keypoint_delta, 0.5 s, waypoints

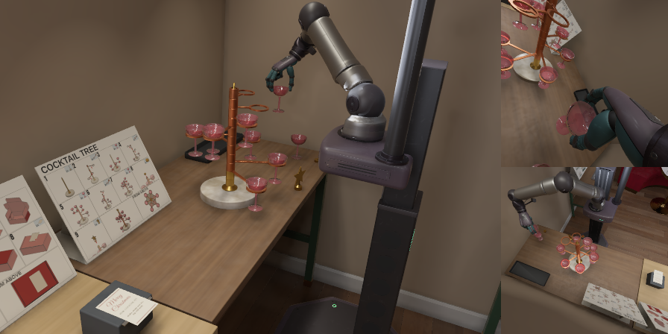R 152 434 1809, 0 100 0, -96 0 -27, 66, tips 17 6 125, 24 87 125, 6 87 126, -10 43 56, -22 42 51. Base. Camera 775, 2 41 91, 100 -6 0

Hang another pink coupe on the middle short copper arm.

R489439421484500503518500495t499512499i500494500m500494499r500500500l500500500 B500500500
